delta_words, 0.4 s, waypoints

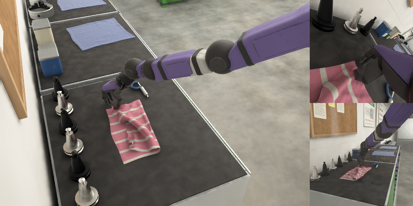R -185 760 901, 0 100 0, -85 0 52, 32, tips 15 24 122, 21 72 123, 4 71 123, -12 72 120, -28 73 108. Base. Camera 1738, -1 64 77, 100 1 0

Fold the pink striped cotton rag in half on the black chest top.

R left 29 up 1 near 4 tipaway 5 ccw 4 tipleft 8 open 1t500500500i501501501m500500500r499500499l500500500 B500500500
